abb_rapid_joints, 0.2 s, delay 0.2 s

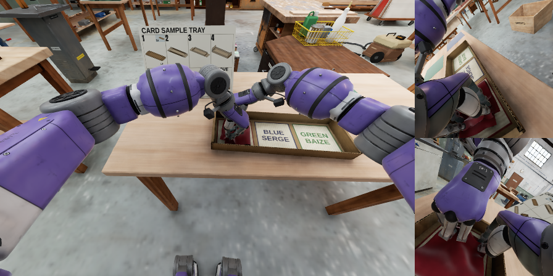R joints 100 33 -78 66 118 -63 -63, 583 -73 874, -5 17 -99, 11 98 16, 0, tips 16 38 125, 21 52 126, 4 52 125, -13 48 122. L joints 102 17 -81 86 84 -66 -29, 500 -69 876, 7 16 -98, 4 99 16, 0, tips 14 -39 125, 22 -50 126, 7 -51 127, -13 -49 122. Torso joints 399. Base. Camera 172 3 1272, 62 3 -79, 4 -100 0
T_ROB_R: MoveAbsJ [100.4,32.6,-78.0,65.6,117.6,-62.6,-63.2], vmax, fine, tool0;
T_ROB_R: g_MoveTo 0.0;
T_ROB_R: Set_thumb [16.0,38.5,124.6];
T_ROB_R: Set_index [21.4,52.5,126.3];
T_ROB_R: Set_middle [4.4,51.9,125.4];
T_ROB_R: Set_ring [-12.6,48.1,121.7];
T_ROB_L: MoveAbsJ [102.3,17.1,-81.0,85.8,83.7,-66.4,-28.8], vmax, fine, tool0;
T_ROB_L: g_MoveTo 0.0;
T_ROB_L: Set_thumb [14.5,-38.5,125.2];
T_ROB_L: Set_index [21.5,-49.8,125.5];
T_ROB_L: Set_middle [7.0,-51.3,126.9];
T_ROB_L: Set_ring [-13.1,-49.4,122.3];
Set_torso [399.3];
Set_base [0.0,0.0,0.0];

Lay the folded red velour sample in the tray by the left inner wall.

T_ROB_R: MoveAbsJ [99.8,32.4,-76.6,66.1,118.8,-62.1,-63.4], vmax, fine, tool0;
T_ROB_R: g_MoveTo 29.1;
T_ROB_R: Set_thumb [14.6,24.3,124.3];
T_ROB_R: Set_index [20.9,69.6,124.8];
T_ROB_R: Set_middle [4.1,68.2,124.8];
T_ROB_R: Set_ring [-13.0,67.5,121.4];
T_ROB_L: MoveAbsJ [104.5,17.2,-82.0,86.1,84.2,-68.8,-27.8], vmax, fine, tool0;
T_ROB_L: g_MoveTo 28.2;
T_ROB_L: Set_thumb [15.5,-25.1,124.4];
T_ROB_L: Set_index [21.0,-68.8,125.6];
T_ROB_L: Set_middle [4.3,-68.6,125.3];
T_ROB_L: Set_ring [-12.2,-68.3,121.9];
